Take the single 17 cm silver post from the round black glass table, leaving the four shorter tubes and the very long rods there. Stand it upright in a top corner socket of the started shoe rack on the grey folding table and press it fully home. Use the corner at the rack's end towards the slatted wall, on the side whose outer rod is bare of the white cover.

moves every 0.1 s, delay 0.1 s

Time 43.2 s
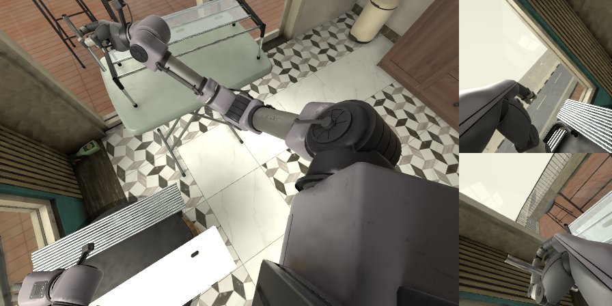C569 R393602373411502454456529585001t515534608i522555609m505545563r488543556l472540551e509631333 L373668216462591484592539502096t515512623i526395624m505394625r484394622l460398603e484653185

R501503501501500500500
R501505501
R500507501501500500500
R500508501501500500500
R500509502502500501500
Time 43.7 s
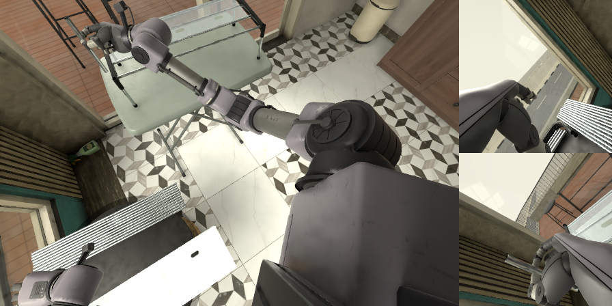C569 R394604373411502453456528585001t515534608i522555609m505545563r488543556l472540551e510632333 L373668216462591484592539502096t515512623i526395624m505394625r484394622l460398603e484653184

R500509502
R501510502502500500500
R501509502502500500500
R500509502
R500509501501500500500
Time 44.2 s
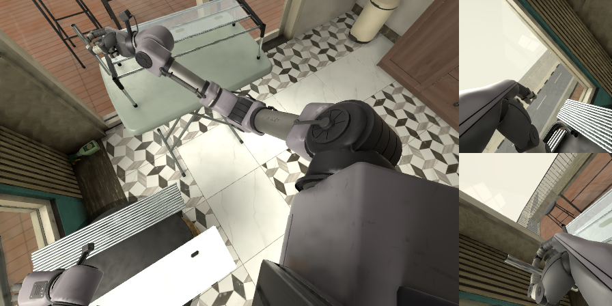C569 R394609374411503454456524586001t515534608i522555609m505545563r488543556l472540551e512633332 L373668216462591484592539502096t515512623i526395624m505394625r484394622l460398603e484653185

R500508500
R500506501501500500500
R500504501
R500502501501500500500
R500501500
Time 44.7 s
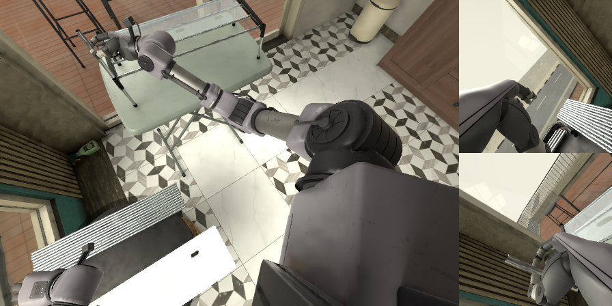C569 R394612375412504454455523587001t515534608i522555609m505545563r488543556l472540551e512634332 L373668216462591484592539502096t515512623i526395624m505394625r484394622l460398603e484653185

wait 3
R500500500
R500501500
hold
hold
R500501500
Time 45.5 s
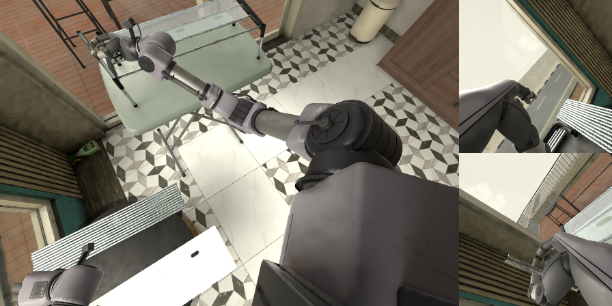C569 R394613375412504454455523587001t515534608i522555609m505545563r488543556l472540551e512634332 L373668216462591484592539502096t515512623i526395624m505394625r484394622l460398603e484653185

hold
R500501500
R500501500
R500502500
R500502500
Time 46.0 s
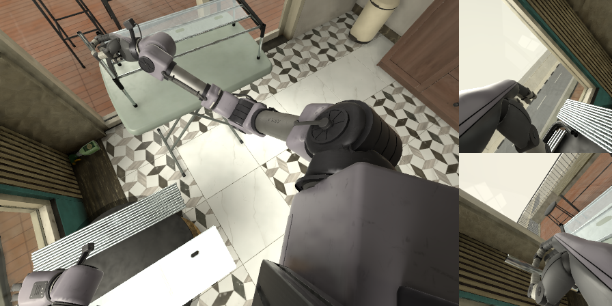C569 R394614375412504454455523587001t515534608i522555609m505545563r488543556l472540551e513634332 L373668216462591484592539502096t515512623i526395624m505394625r484394622l460398603e484653185

hold
R500501500
hold
R500501500
R500501500
hold
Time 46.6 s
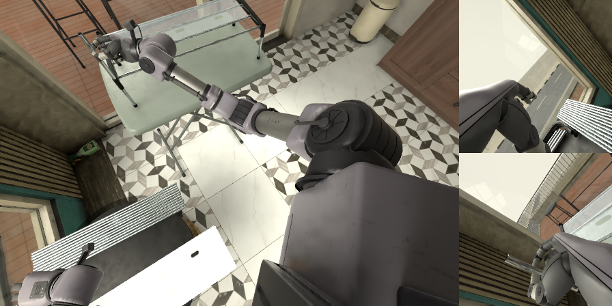C569 R394614375412504454455523587001t515534608i522555609m505545563r488543556l472540551e513634332 L373668216462591484592539502096t515512623i526395624m505394625r484394622l460398603e484653185

R500501500
hold
R500501500
R500502500
hold
R500502500
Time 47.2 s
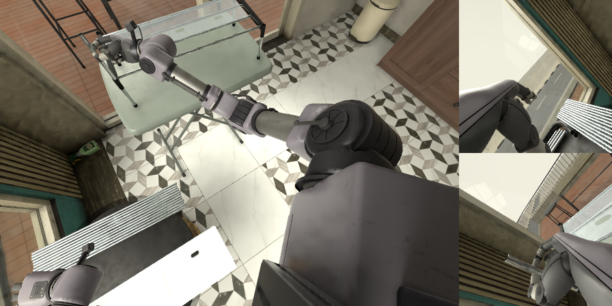C569 R394615375412504454455523587001t515534608i522555609m505545563r488543556l472540551e513634331 L373668216462591484592539502096t515512623i526395624m505394625r484394622l460398603e484653185

hold
R500502500
hold
R500502500
R500503500
hold
R500500500
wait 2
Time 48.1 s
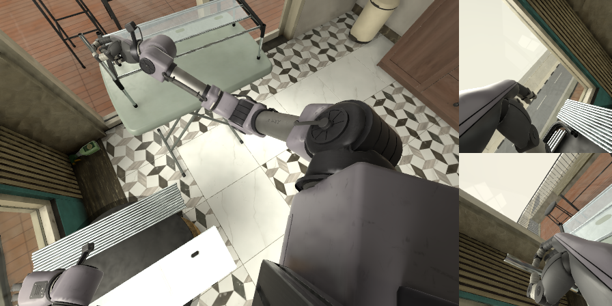C569 R394615375412504453455523587001t516534608i522555609m505545563r488543556l472540551e513634331 L373668216462591484592539502096t515512623i526395624m505394625r484394622l460398603e484653184

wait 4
R501499499
hold
R500499500
hold
R499499500
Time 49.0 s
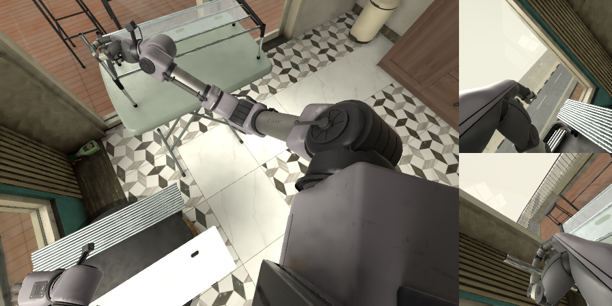C569 R394615375412504454456523587001t516534608i522555609m505545563r488543556l472540551e513634331 L373668216462591484592539502096t515512623i526395624m505394625r484394622l460398603e484653185

hold
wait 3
R501499499
R501500499
hold
R500501500
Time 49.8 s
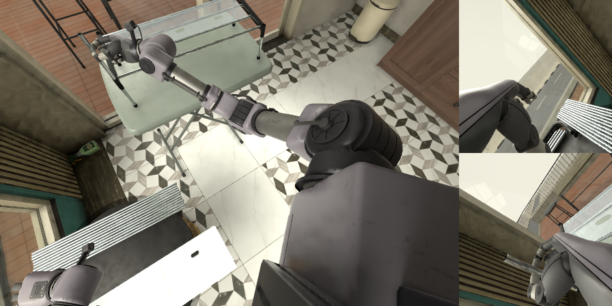C569 R394615374412504454456523587001t516534608i522555609m505545563r488543556l472540551e513634331 L373668216462591484592539502096t515512623i526395624m505394625r484394622l460398603e484653185

R500501500
hold
R500501500
hold
R500501500
hold
R500502500
hold
R501502500
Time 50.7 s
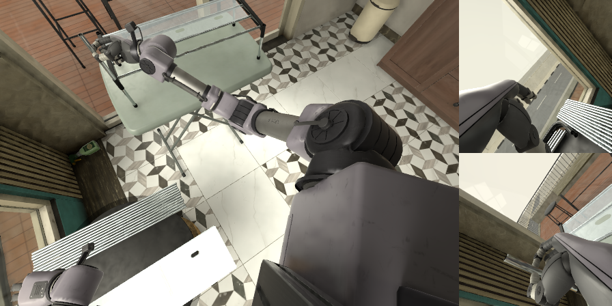C569 R394615375412504454455522587001t516534608i522555609m505545563r488543556l472540551e513634331 L373668216462591484592539502096t515512623i526395624m505394625r484394622l460398603e484653184

R501503500
hold
R500500500
hold
hold
hold
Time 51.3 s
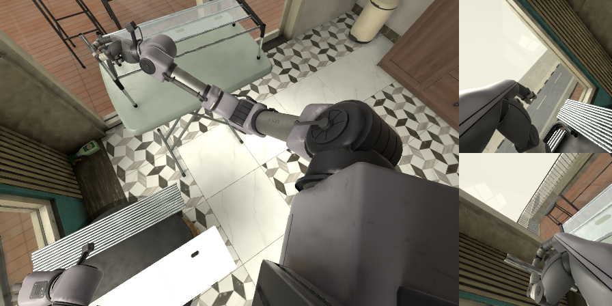C569 R394615375412504454456523587001t516534608i522555609m505545563r488543556l472540551e513634331 L373668216462591484592539502096t515512623i526395624m505394625r484394622l460398603e484653184

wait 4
R500500501
hold
R500500501
R500500501
hold
R501500501
hold
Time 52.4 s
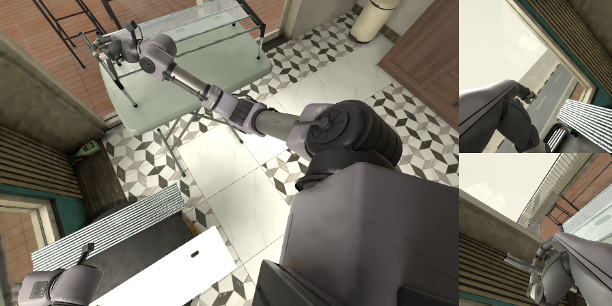C569 R394615375412504454455523587001t516534608i522555609m505545563r488543556l472540551e513634332 L373668216462591484592539502096t515512623i526395624m505394625r484394622l460398603e484653185

hold
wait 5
R500499501
hold
R501499501
hold
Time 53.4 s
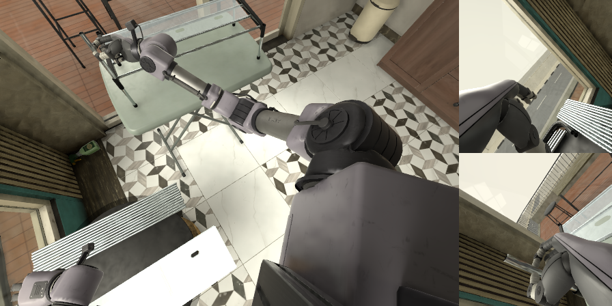C569 R394615376412504454455523587001t516534608i522555609m505545563r488543556l472540551e513634332 L373668216462591484592539502096t515512623i526395624m505394625r484394622l460398603e484653185

hold
R500500501
hold
R500500500
hold
hold
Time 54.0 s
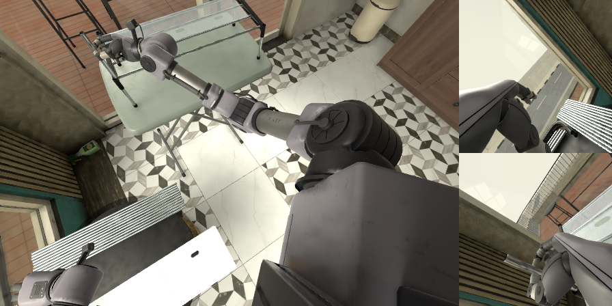C569 R394615376412504454456523587001t516534608i522555609m505545563r488543556l472540551e513634332 L373668216462591484592539502096t515512623i526395624m505394625r484394622l460398603e484653185

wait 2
R500500499501500500500
R499500498502500500500
R499500496504500499500
R499500495505500498500
R498500495505500498500
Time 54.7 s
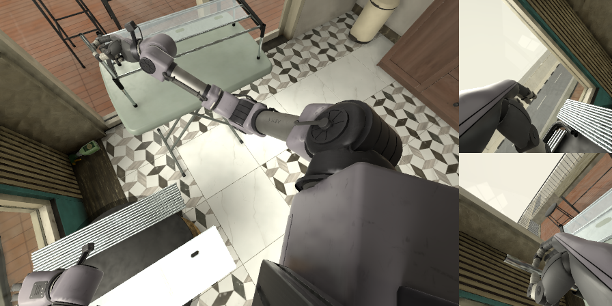C569 R394615374412508454456519588001t516534608i522555609m505545563r488543556l472540551e513634331 L373668216462591484592539502096t515512623i526395624m505394625r484394622l460398603e484653185

R498499495505500498500
R498499494506500498500
R498500494506500498500
R498501494505500498500
R498500495505500499500
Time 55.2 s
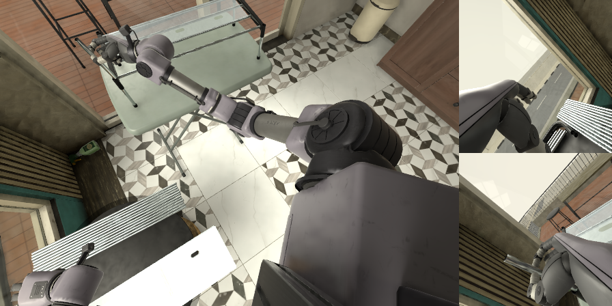C569 R393615371412515455456512589001t516534608i522555609m505545563r488543556l472540551e511635329 L373668216462591484592539502096t515512623i526395624m505394625r484394622l460398603e484653185

R498500495506500499500
R498500495505500498500
R498501495504500498500
R499500497504500499500
R500501498
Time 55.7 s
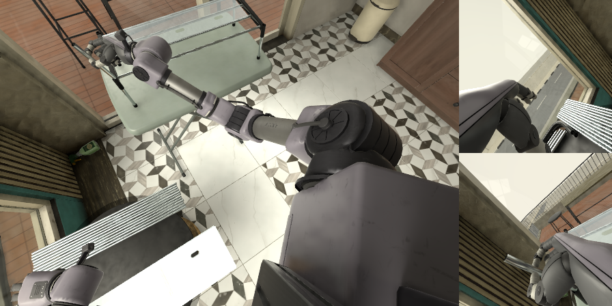C569 R392616369412522457457505590001t516534608i522555609m505545563r488543556l472540551e510636327 L373668216462591484592539502096t515512623i526395624m505394625r484394622l460398603e484653185

hold
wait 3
R500501500
hold
R500501500
R499501500
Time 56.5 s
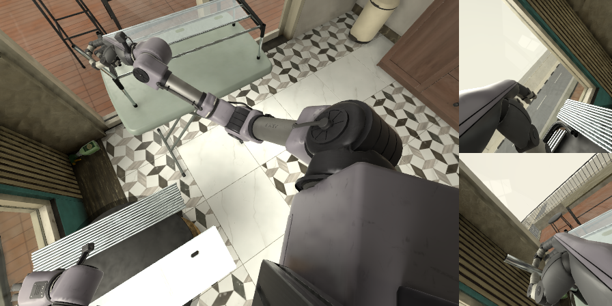C569 R392616369412522457457504590001t516534608i522555609m505545563r488543556l472540551e510636326 L373668216462591484592539502096t515512623i526395624m505394625r484394622l460398603e484653185

hold
hold
hold
R500501500
hold
Rt501510496
R500500500
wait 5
R501500500
R501500499
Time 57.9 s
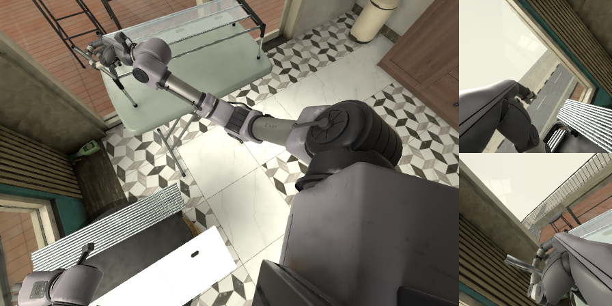C569 R392616369412522457457504590001t515534608i522555609m505545563r488543556l472540551e510636326 L373668216462591484592539502096t515512623i526395624m505394625r484394622l460398603e484653185

R500500499
hold
R500500499
R500500499
R500500498
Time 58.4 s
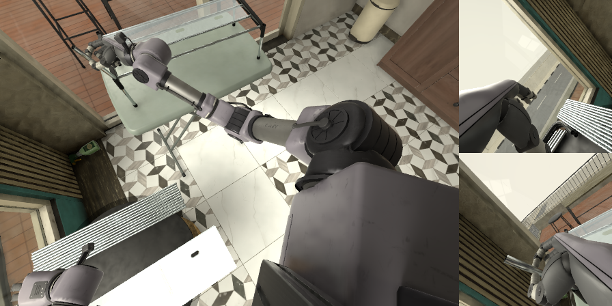C569 R392616368412522457457504590001t515534608i522555609m505545563r488543556l472540551e510637326 L373668216462591484592539502096t515512623i526395624m505394625r484394622l460398603e484653185

hold
hold
R500500499
hold
R499501498
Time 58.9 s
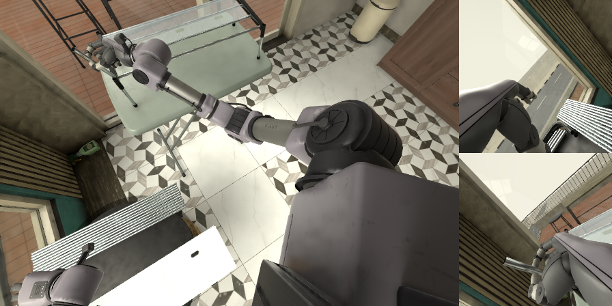C569 R392616368412522457457504590000t514534608i522555609m505545563r488543556l472540551e510637326 L373668216462591484592539502096t515512623i526395624m505394625r484394622l460398603e484653185

hold
Rt503510495i499491495
hold
hold
hold
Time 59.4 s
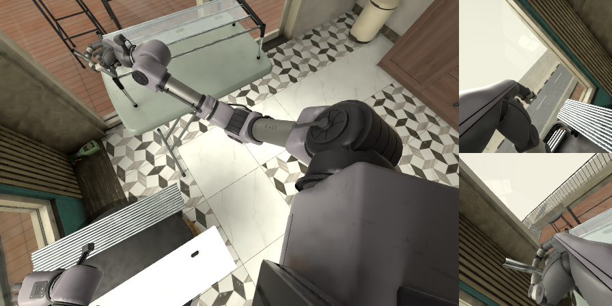C569 R392617367412522457457504590000t514535608i522555609m505545563r488543556l472540551e509637325 L373668216462591484592539502096t515512623i526395624m505394625r484394622l460398603e484653185

hold
R501500500
hold
hold
R500499500
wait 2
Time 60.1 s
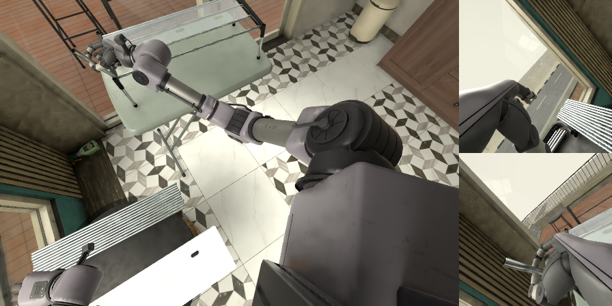C569 R392617367412522457457504590000t514535608i522555609m505545563r488543556l472540551e510637325 L373668216462591484592539502096t515512623i526395624m505394625r484394622l460398603e484653185

R500499500
hold
hold
Rt504510496
hold
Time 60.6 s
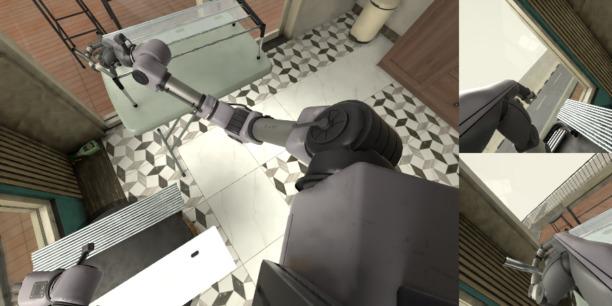C569 R392616367412522457457504590000t514535608i522555609m505545563r488543556l472540551e510637325 L373668216462591484592539502096t515512623i526395624m505394625r484394622l460398603e484653185

hold
R501500499
hold
R502500499
R502500498
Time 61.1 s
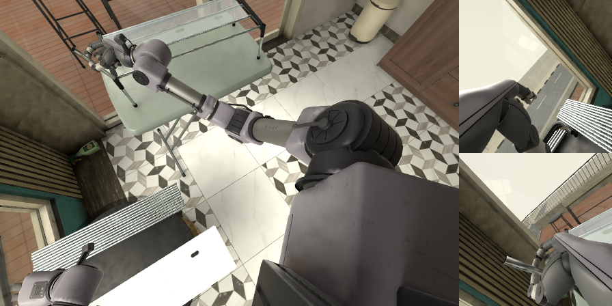C569 R392616367412522457457504590001t515534608i522555609m505545563r488543556l472540551e510637325 L373668216462591484592539502096t515512623i526395624m505394625r484394622l460398603e484653185

hold
R501500499
hold
R500500500
R500501499
hold
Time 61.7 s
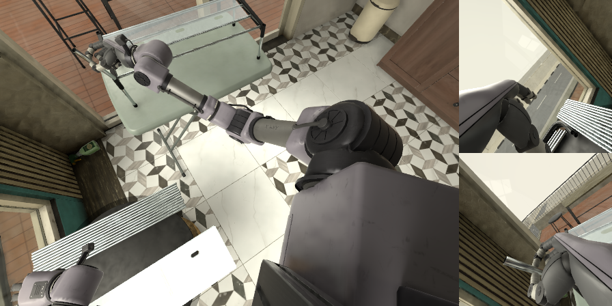C569 R393616366412522457457504590001t515534608i522555609m505545563r488543556l472540551e511638325 L373668216462591484592539502096t515512623i526395624m505394625r484394622l460398603e484653185

hold
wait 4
R500499500
hold
R500498501
R501497501500500501500
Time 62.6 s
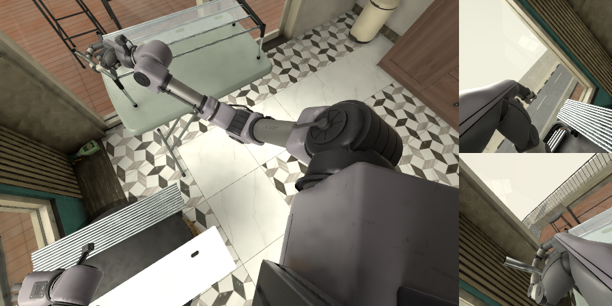C569 R393616366412522457457504590001t515534608i522555609m505545563r488543556l472540551e511638325 L373668216462591484592539502096t515512623i526395624m505394625r484394622l460398603e484653185

R502497502500500502500
R503498503500499504500
R503499503499499505500
R504500503499500505500
R504500503499500505500
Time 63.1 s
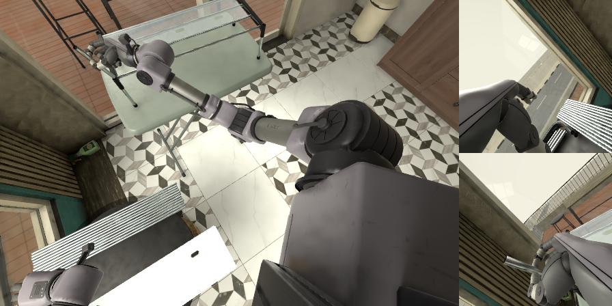C569 R394615368412516456456502590001t515534608i522555609m505545563r488543556l472540551e513638327 L373668216462591484592539502096t515512623i526395624m505394625r484394622l460398603e484653185

R504500504499499505500
R504501504499499506500
R504501504499499506500
R504502503499500505500
R503501502499500504500
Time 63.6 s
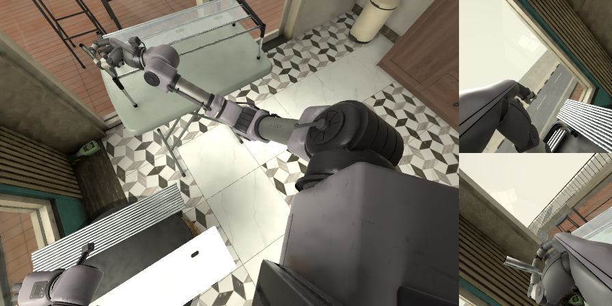C569 R396615369411507455454499589001t515534608i522555609m505545563r488543556l472540551e517639328 L373668216462591484592539502096t515512623i526395624m505394625r484394622l460398603e484653184

R502501501
R502500501500499502500
R501500500
R500500500500500500500
hold
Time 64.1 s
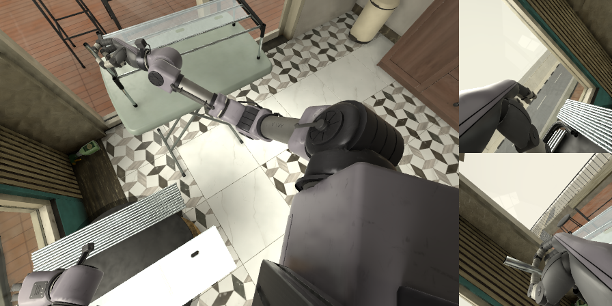C569 R397615370411503454454498589001t515534608i522555609m505545563r488543556l472540551e518639329 L373668216462591484592539502096t515512623i526395624m505394625r484394622l460398603e484653185

hold
R500500499
R499501499499500500500
R499501499498500499500
R499500499
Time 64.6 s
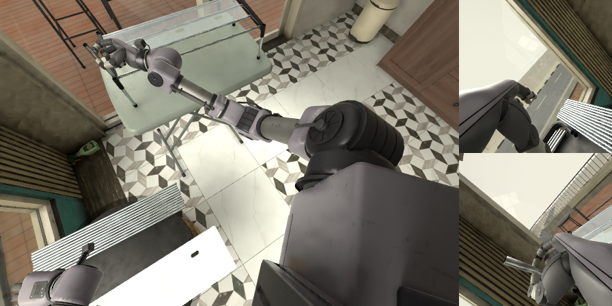C569 R397615370411503454454500589001t515534608i522555609m505545563r488543556l472540551e518639328 L373668216462591484592539502096t515512623i526395624m505394625r484394622l460398603e484653185

R500499499499500499500
R500500499
hold
R499501499499500500500
hold
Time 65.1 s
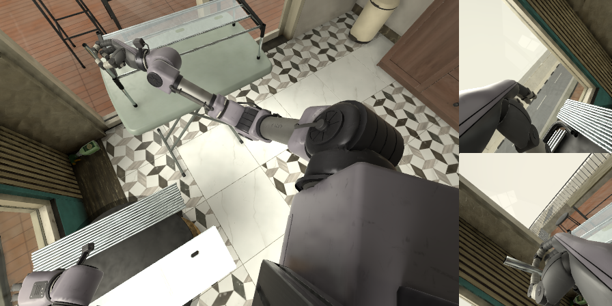C569 R397615369411503454454501589001t515534608i522555609m505545563r488543556l472540551e518639328 L373668216462591484592539502096t515512623i526395624m505394625r484394622l460398603e484653185

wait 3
R501501500
hold
hold
R500501500
hold
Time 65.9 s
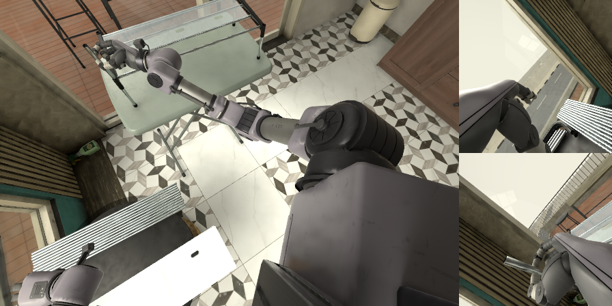C569 R397616369411503454454502589001t515534608i522555609m505545563r488543556l472540551e518639328 L373668216462591484592539502096t515512623i526395624m505394625r484394622l460398603e484653185

R501501499
R501501499
hold
R500500499
hold
R500500499
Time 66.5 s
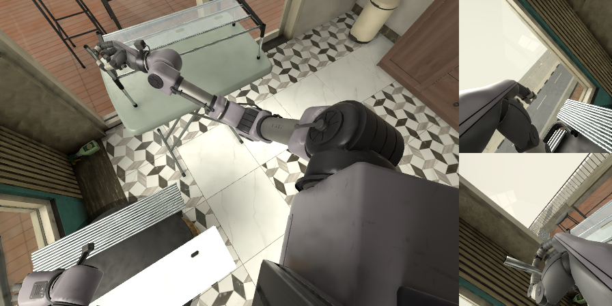C569 R397616369411503454454502589001t515534608i522555609m505545563r488543556l472540551e518640328 L373668216462591484592539502096t515512623i526395624m505394625r484394622l460398603e484653185

R500500499
R501500499
R501500499
hold
R501499499
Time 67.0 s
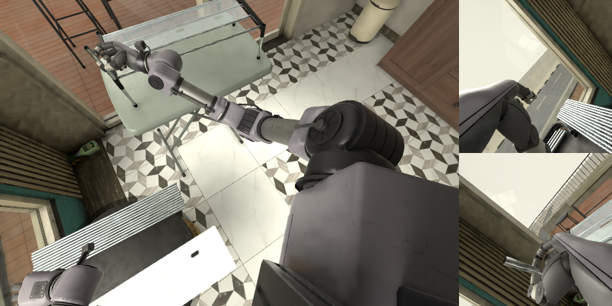C569 R397616368411503454454502589001t515534608i522555609m505545563r488543556l472540551e519640327 L373668216462591484592539502096t515512623i526395624m505394625r484394622l460398603e484653185

hold
hold
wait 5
R500501500
hold
hold
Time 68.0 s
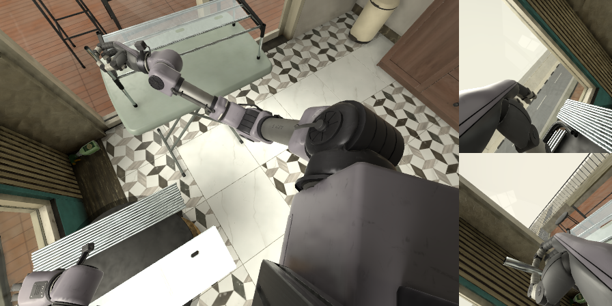C569 R398616368411503454454502589001t515534608i522555609m505545563r488543556l472540551e519640327 L373668216462591484592539502096t515512623i526395624m505394625r484394622l460398603e484653185

R499501500
hold
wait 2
R501501501
hold
R500501500
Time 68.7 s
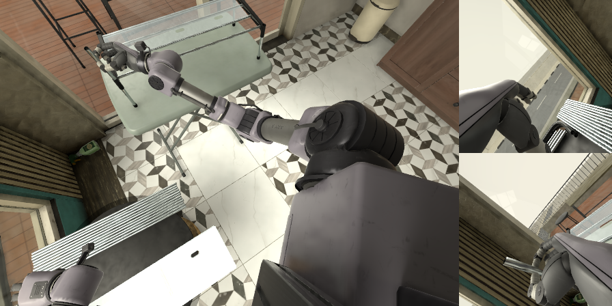C569 R397617368411503454454502589001t515534608i522555609m505545563r488543556l472540551e519640327 L373668216462591484592539502096t515512623i526395624m505394625r484394622l460398603e484653185

hold
R500501500
hold
hold
hold
R500501500
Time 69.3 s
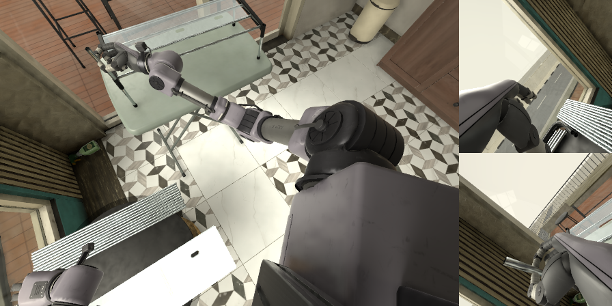C569 R397617368411503454454502589001t515534608i522555609m505545563r488543556l472540551e519640327 L373668216462591484592539502096t515512623i526395624m505394625r484394622l460398603e484653185

hold
R500501500
hold
R499501500
hold
R500501500
hold
R500500500
R500500500
hold
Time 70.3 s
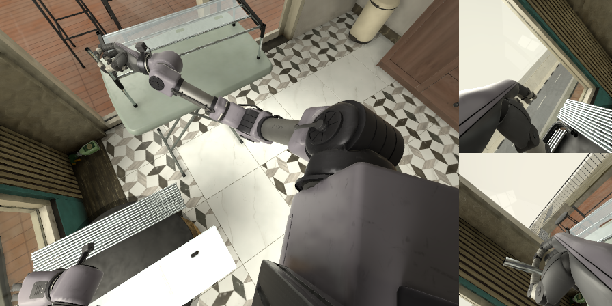C569 R397617368411503454454502589001t515534608i522555609m505545563r488543556l472540551e519640327 L373668216462591484592539502096t515512623i526395624m505394625r484394622l460398603e484653185

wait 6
R500500500499500499500
R500500501
R500500502498500499500
R499499502498500499500
R499499502497500499500
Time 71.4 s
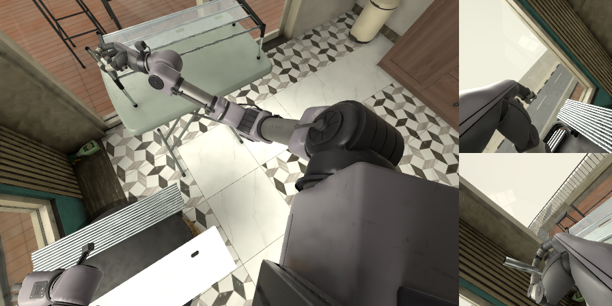C569 R397617369411503454454504589001t515534608i522555609m505545563r488543556l472540551e519640328 L373668216462591484592539502096t515512623i526395624m505394625r484394622l460398603e484653185

R498499503497500499500
R498499503497500498500
R498499503497500498500
R498500504496500498500
R498500504496500498500
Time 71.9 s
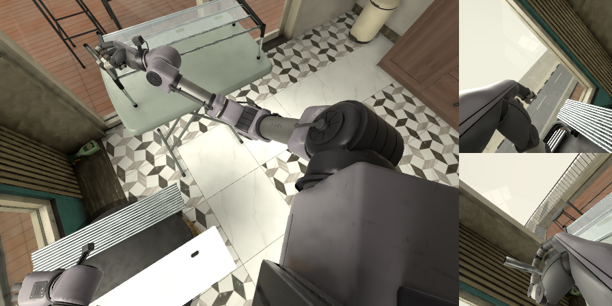C569 R396617370411503454455510588001t515534608i522555609m505545563r488543556l472540551e517638329 L373668216462591484592539502096t515512623i526395624m505394625r484394622l460398603e484653185

R498500504496500498500
R498500504496500498500
R498500505496500498500
R498500505496500498500
R498500504497500498500
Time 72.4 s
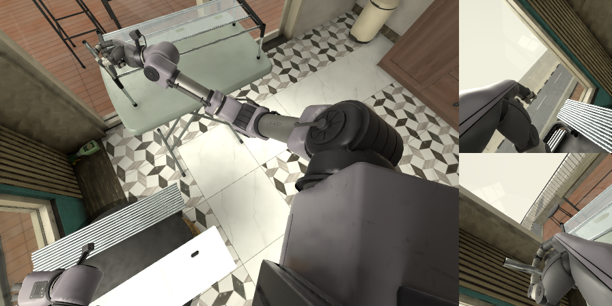C569 R395617373411503454455519587001t515534608i522555609m505545563r488543556l472540551e515636330 L373668216462591484592539502096t515512623i526395624m505394625r484394622l460398603e484653185

R499500504497500498500t505510495
R499501503497500498500
R499500503497500498500
R499500502
R499500502498500499500
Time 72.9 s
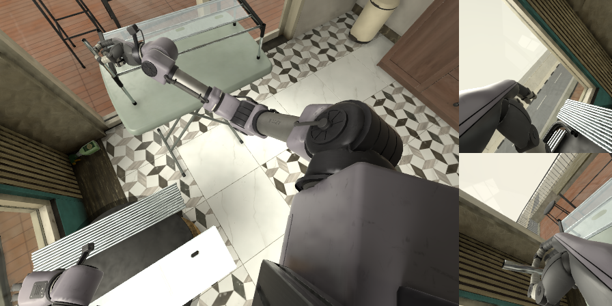C569 R394617374412503453456524586001t515534608i522555609m505545563r488543556l472540551e514635331 L373668216462591484592539502096t515512623i526395624m505394625r484394622l460398603e484653185

hold
R499501501499500499500
hold
hold
R500502500
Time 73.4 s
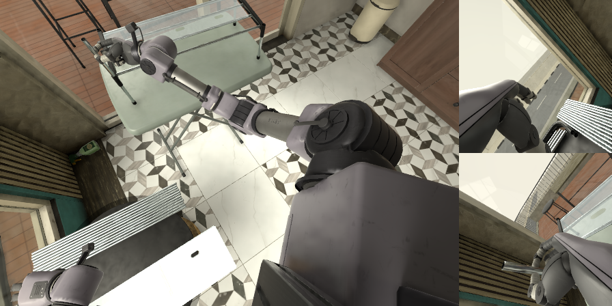C569 R394617375412504453456526586001t515534608i522555609m505545563r488543556l472540551e513634331 L373668216462591484592539502096t515512623i526395624m505394625r484394622l460398603e484653185

R500503500
R500503500
R500503500
R500504500
R501504500
R501505500
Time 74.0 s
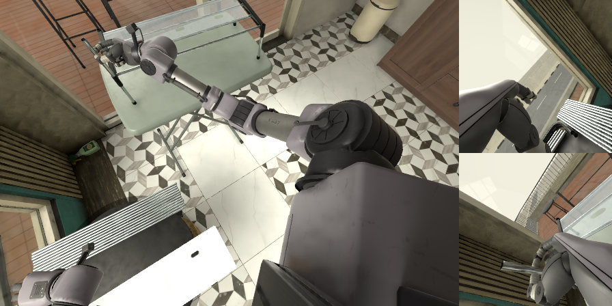C569 R394618375412504453456526586001t516534608i522555609m505545563r488543556l472540551e513635331 L373668216462591484592539502096t515512623i526395624m505394625r484394622l460398603e484653184

hold
R500500500
hold
hold
hold
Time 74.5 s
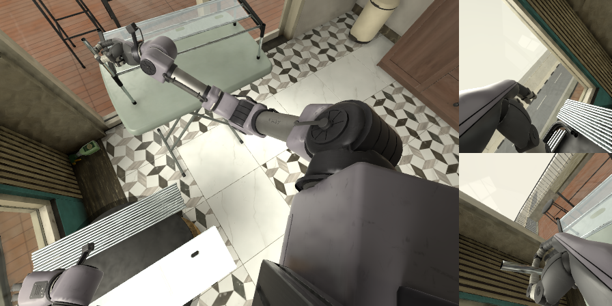C569 R394617375412504453456526586001t517534608i522555609m505545563r488543556l472540551e513635331 L373668216462591484592539502096t515512623i526395624m505394625r484394622l460398603e484653184

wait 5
R500500500
hold
R500499501
R500499502500500501500t502511496
R499499502501500501500
R499499502
R499499502
R500499502
R500499502501500500500
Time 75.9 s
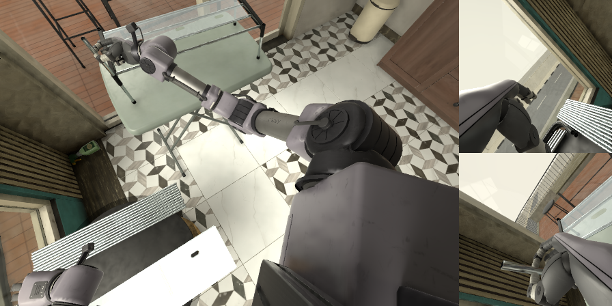C569 R393617376412504454456525586001t516534608i522555609m505545563r488543556l472540551e512634332 L373668216462591484592539502096t515512623i526395624m505394625r484394622l460398603e484653185

hold
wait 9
R500499500
R500499499
R501500498
R501500496
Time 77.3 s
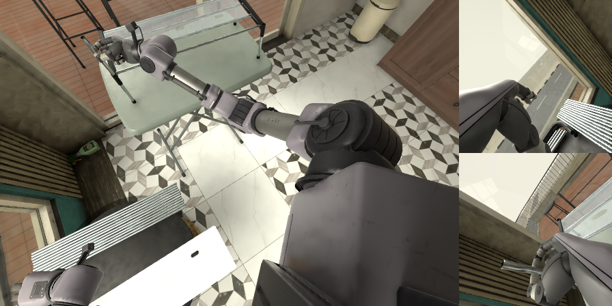C569 R394617376412504454456524586001t516534608i522555609m505545563r488543556l472540551e513634332 L373668216462591484592539502096t515512623i526395624m505394625r484394622l460398603e484653185

R502500496
R502500496
R502500496
R501499495
R501499495
